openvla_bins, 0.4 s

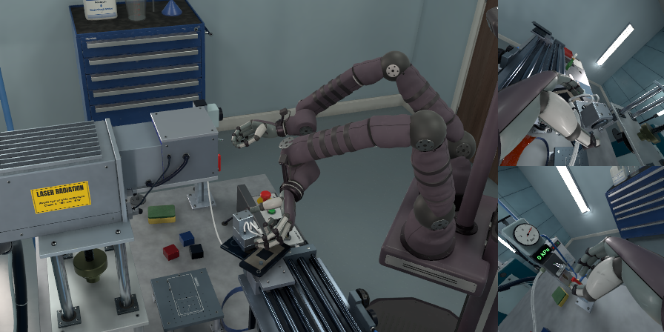R -39 -83 2062, -78 58 -23, -56 -48 68, 20, tips 15 25 140, 21 59 141, 4 59 140, -12 60 136, -27 63 121. L 3 160 1491, -87 46 -18, -44 -55 71, 94, tips 15 12 140, 24 -97 140, 6 -96 140, -9 -32 70, -23 -32 63. Camera 2103, 3 -83 -56

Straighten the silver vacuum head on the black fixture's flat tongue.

128 128 128 128 128 128 44 128 128 128 128 128 128 128 128 128 128 128 128 128 128 128 127 128 128 128 128 128 211 128 128 128 128 128 128 128 128 128 128 128 128 129 128 128
